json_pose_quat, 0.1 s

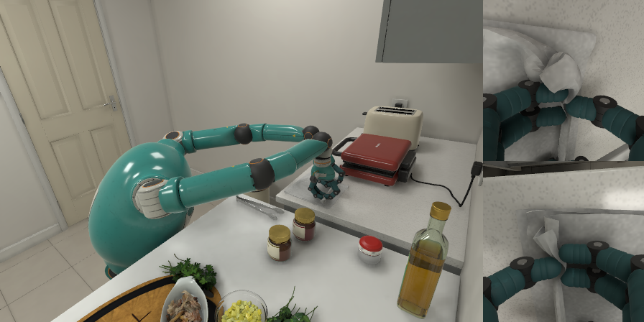R 676 -110 12, 8 -6 -100, -70 71 -10, 0, tips 0 -10 128, 12 5 130, -12 5 130. L 748 -44 22, 35 -35 -87, 61 -61 50, 0, tips 0 11 129, 12 -5 130, -12 -5 130. Camera 304 -970 614, 6 90 -43, 99 -10 -7
{"right": {"position": [0.676, -0.110, 0.012], "rotation": [0.026, -0.379, 0.924, -0.042], "gripper": 0.000, "thumb": [0.000, -0.010, 0.128], "index": [0.012, 0.005, 0.130], "middle": [-0.012, 0.005, 0.130]}, "left": {"position": [0.748, -0.044, 0.022], "rotation": [0.237, 0.893, 0.370, 0.099], "gripper": 0.000, "thumb": [0.000, 0.011, 0.129], "index": [0.012, -0.005, 0.130], "middle": [-0.012, -0.005, 0.130]}}

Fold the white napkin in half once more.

{"right": {"position": [0.678, -0.112, 0.012], "gripper": 0.042, "thumb": [0.000, -0.032, 0.131], "index": [0.012, 0.030, 0.131], "middle": [-0.012, 0.027, 0.131]}, "left": {"position": [0.749, -0.044, 0.024], "gripper": 0.041, "thumb": [0.000, 0.032, 0.130], "index": [0.012, -0.027, 0.130], "middle": [-0.012, -0.028, 0.130]}}
